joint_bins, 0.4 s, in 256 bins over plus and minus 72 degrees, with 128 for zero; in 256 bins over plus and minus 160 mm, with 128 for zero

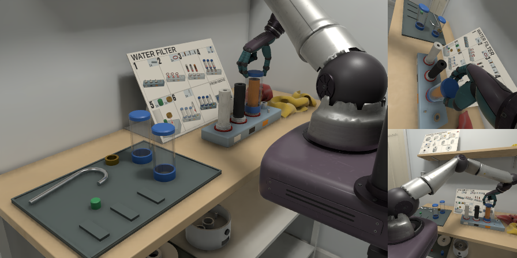R joints 32 61 -47 58 71 98 -126, 484 -383 188, 0 0 -100, 61 80 0, 50, tips 14 14 124, 24 79 125, 5 78 125, -10 43 56, -22 42 51. Torso joints 755. Base. Camera -124 648 484, 60 -70 -39, -76 -65 0

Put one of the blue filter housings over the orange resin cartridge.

105 115 114 166 147 82 171 93 128 128 128 128 127 128 129 128 127 128 128 128 128 128 128 128 128 128 128
